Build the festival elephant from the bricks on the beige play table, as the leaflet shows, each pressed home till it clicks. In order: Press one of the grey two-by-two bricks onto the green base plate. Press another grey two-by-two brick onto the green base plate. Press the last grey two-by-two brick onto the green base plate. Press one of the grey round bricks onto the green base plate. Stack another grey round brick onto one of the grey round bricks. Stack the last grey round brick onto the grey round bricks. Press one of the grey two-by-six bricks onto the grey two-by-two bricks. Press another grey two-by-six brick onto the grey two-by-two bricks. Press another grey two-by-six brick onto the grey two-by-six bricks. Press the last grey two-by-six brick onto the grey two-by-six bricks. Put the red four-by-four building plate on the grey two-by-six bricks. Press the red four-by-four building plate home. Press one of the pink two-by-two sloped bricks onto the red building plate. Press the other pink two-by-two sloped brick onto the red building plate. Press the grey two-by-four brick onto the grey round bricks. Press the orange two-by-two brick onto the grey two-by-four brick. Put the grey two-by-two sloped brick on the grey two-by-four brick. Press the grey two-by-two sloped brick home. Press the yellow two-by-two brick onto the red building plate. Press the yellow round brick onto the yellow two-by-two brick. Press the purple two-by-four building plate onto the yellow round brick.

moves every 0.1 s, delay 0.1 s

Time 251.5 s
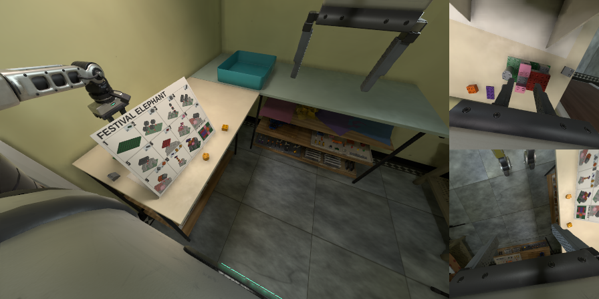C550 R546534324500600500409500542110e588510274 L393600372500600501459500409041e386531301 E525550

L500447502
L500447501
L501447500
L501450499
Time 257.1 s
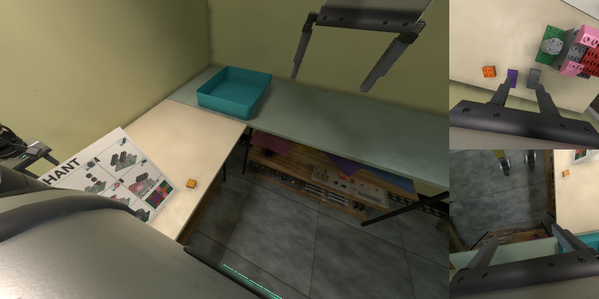C550 R546535324500600500409500542110e588510274 L340622321500600500462500408051e374535266 E525550

L485520486
L492516493
L498512498
L500506501
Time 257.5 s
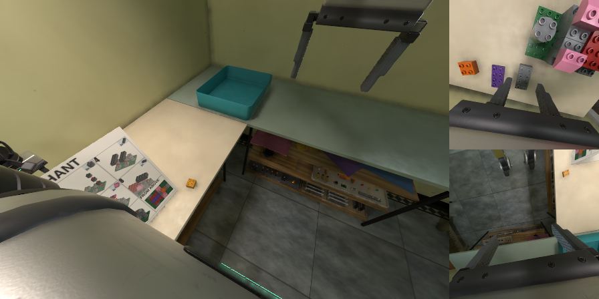C550 R546534324500600500409500542110e588510274 L336629317500600500462500408051e375538267 E525550

hold
L500500500
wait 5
L499500499
hold
L500500500
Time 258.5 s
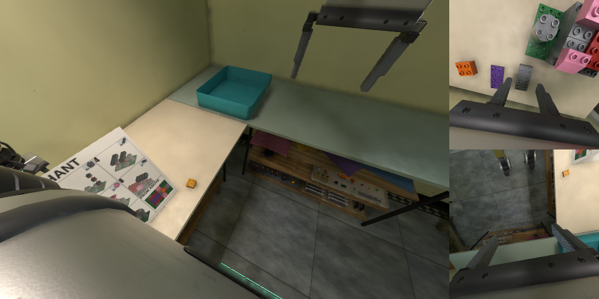C550 R546535324500600500409500542110e588510274 L335630317500600500462500408051e375539268 E525550

hold
L500501501
L500510501500499499500
L499519501
L499521501e505527501
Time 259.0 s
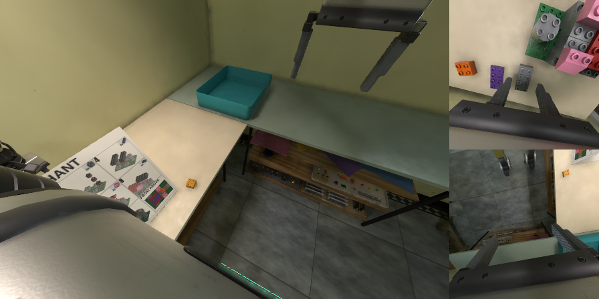C550 R546534324500600500409500542110e588510274 L335632317501600500462500407051e375541270 E525550

L501519501e507535493
L501514500e507527495
L500508500e504514500
Le502505499
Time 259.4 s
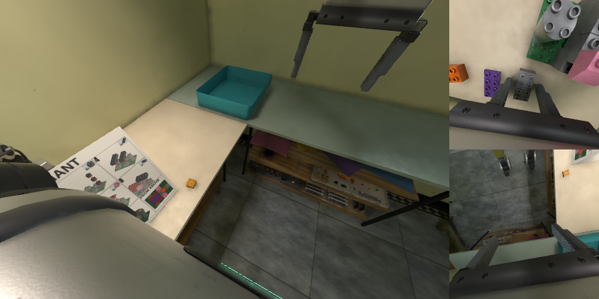C550 R546534324500600500409500542110e588510274 L336639318501600500462501407051e378552269 E525550

hold
hold
L500500500500500500460
L500500500500500500460
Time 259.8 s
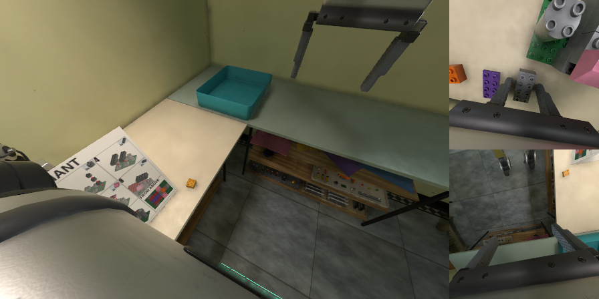C550 R546534324500600500409500542110e588510274 L336640317501600500462500407051e378552269 E525550

L500500500500500500460
L500500501500500500490
L500500501500500500490
L500500500500500500490
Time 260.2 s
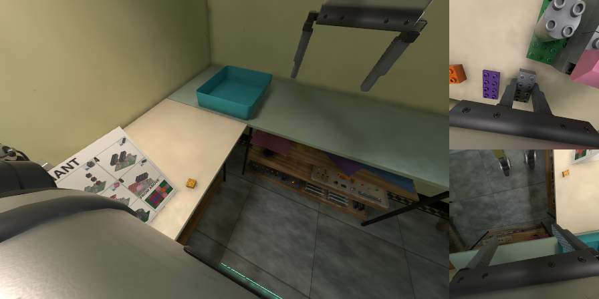C550 R546534324500600500409500542110e588510274 L336640317501600500463500407031e378552269 E525550

hold
hold
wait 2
L500488501e499497493
L499475502500499500500e497492489
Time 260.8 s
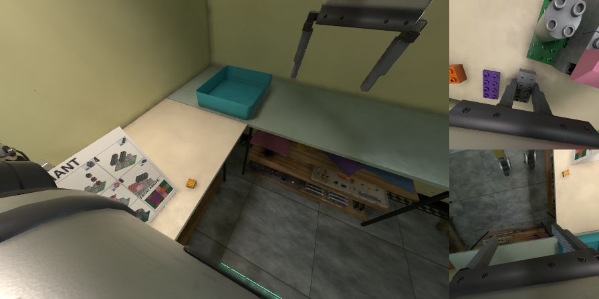C550 R546534324500600500409500542110e588510274 L336638317501600500462500407031e378552268 E525550

L499470500500494500500e496489487
L500473498500488500500
L501478498500484500500
L502483498500482500500
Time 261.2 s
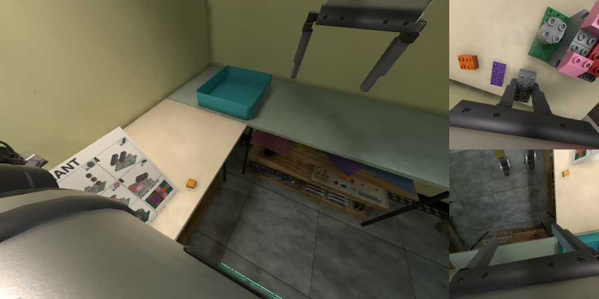C550 R546535324500600500409500542110e588510274 L335627317500600501477501403031e376547263 E525550

L503486497500481500500
L503487497500481500500
L504488498500482500500
L505488498500482500500
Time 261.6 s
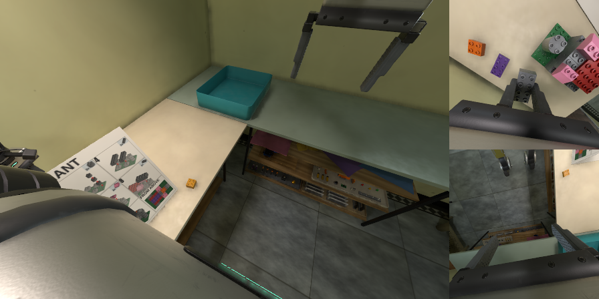C550 R546535324500600500409500542110e588510274 L337621316500600501504501400031e375544259 E525550

L505489496500481500500
L506490496500481500500
L507490495500481499500
L507490494500481499500
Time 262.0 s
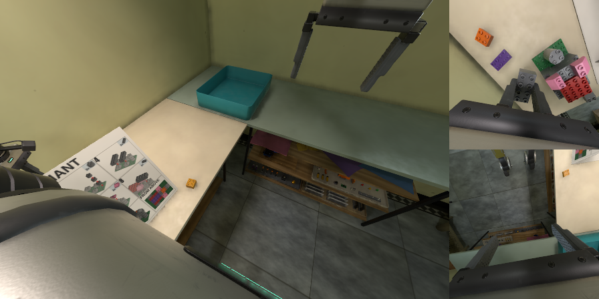C550 R546535324500600500409500542110e588510274 L339616314500600501532501405031e375542255 E525550

L508492493500481500500
L509494493500482500500
L510495492500482500500
L511496492500481500500e502501487
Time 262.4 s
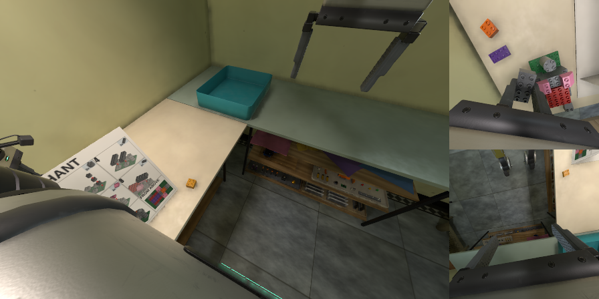C550 R546535324500600500409500542110e588510274 L343613311500600501556501417031e375540249 E525550

L511497492500481500500e502502488
L511499492500481499500e502501489
L511499491500481500500e502500489
L512499491500482500500e503500487
